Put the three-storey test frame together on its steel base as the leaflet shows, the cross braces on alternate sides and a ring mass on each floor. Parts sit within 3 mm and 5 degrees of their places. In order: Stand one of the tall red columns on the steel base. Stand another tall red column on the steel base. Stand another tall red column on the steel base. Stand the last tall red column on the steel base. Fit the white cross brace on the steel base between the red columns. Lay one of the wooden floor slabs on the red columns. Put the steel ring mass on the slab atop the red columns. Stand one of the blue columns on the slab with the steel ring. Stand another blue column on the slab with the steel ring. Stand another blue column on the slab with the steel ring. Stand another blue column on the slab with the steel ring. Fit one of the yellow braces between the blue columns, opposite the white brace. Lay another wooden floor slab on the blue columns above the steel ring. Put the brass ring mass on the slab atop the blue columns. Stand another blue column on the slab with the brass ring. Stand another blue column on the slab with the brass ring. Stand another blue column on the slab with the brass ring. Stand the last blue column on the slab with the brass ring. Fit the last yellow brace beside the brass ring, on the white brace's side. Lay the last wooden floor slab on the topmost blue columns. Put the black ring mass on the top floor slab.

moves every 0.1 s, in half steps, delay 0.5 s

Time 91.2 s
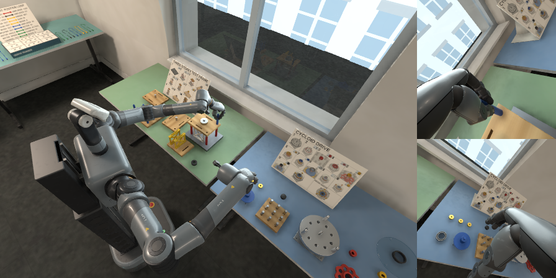C551 R547728368498600499585502553096t517487622i529606623m506607625r482607621e473677283 L523750495502600505406503467003t517464623i524449623m506440625r486457556e415730482

Lt500503500i500496500m500498500
Lt500509500i501487500m500492499r500501504
L498494501t500510500i502484500m500491499r500503506
L500472500i501486501m500493500r500502507
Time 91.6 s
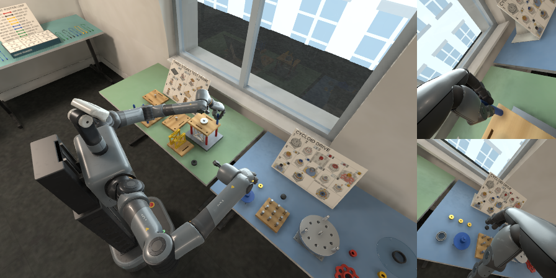C551 R547728368498600499585502553096t517487622i529606623m506607625r482607621e473677283 L523750496502600505406503467006t517466623i524448624m506438625r486457556e415730482

L499446503i501492501r500501506
L482430509t500502500r500500504
L459428517r500500503
L431452527i500499500
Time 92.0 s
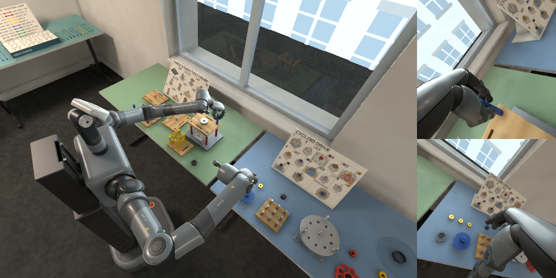C551 R547728368498600499585502553096t517487622i529606623m506607625r482607621e473678283 L523750496502600505406503467018t517471623i525440624m506434624r487458558e415730482

R498498501 L407482536498500501500
L398502541e415522537
L399506543
L399512543
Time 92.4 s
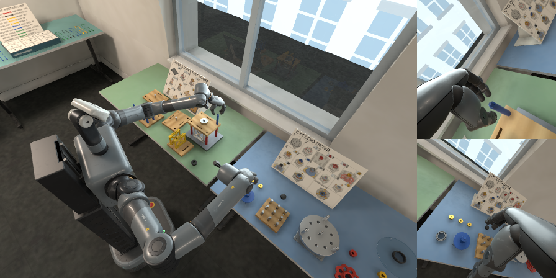C551 R547728368498600500585502553096t517487622i529606623m506607625r482607621e473677283 L520738497502600505406504467032t517477623i526429625m506428625r487460565e416727484

L399516543
L398518541496500501500
L395520540
L395524540
